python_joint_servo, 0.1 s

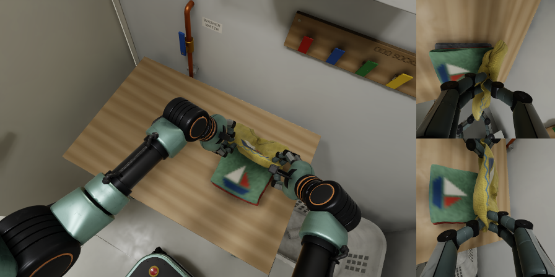R joints 32 -10 49 21 -57 -22, 658 -31 970, 37 47 -80, 85 17 50, 0, tips 0 -7 142, 12 9 144, -12 9 145. L joints 22 -8 68 7 -64 -170, 635 110 972, 43 -26 -86, 89 24 38, 0, tips 0 5 142, 12 -6 144, -12 -8 145. Torso joints 939. Base. Camera 373 -2 1608, 33 24 -91, 62 -78 2
right.servo_j([0.554, -0.178, 0.857, 0.372, -0.995, -0.379])
right.gripper.move(0.000)
right.move_thumb(0.000, -0.007, 0.142)
right.move_index(0.012, 0.009, 0.144)
right.move_middle(-0.012, 0.009, 0.145)
left.servo_j([0.377, -0.146, 1.194, 0.126, -1.108, -2.961])
left.gripper.move(0.000)
left.move_thumb(0.000, 0.005, 0.142)
left.move_index(0.012, -0.006, 0.144)
left.move_middle(-0.012, -0.008, 0.145)
torso.move(0.939)
base.move(0.000, 0.000, 0.000)

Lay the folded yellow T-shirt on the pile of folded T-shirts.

right.servo_j([0.528, -0.182, 0.879, 0.342, -1.011, -0.354])
right.move_thumb(0.000, 0.014, 0.130)
right.move_index(0.012, -0.008, 0.135)
right.move_middle(-0.012, -0.008, 0.136)
left.servo_j([0.355, -0.144, 1.196, 0.142, -1.109, -2.963])
left.move_thumb(0.000, -0.015, 0.130)
left.move_index(0.012, 0.011, 0.136)
left.move_middle(-0.012, 0.012, 0.135)
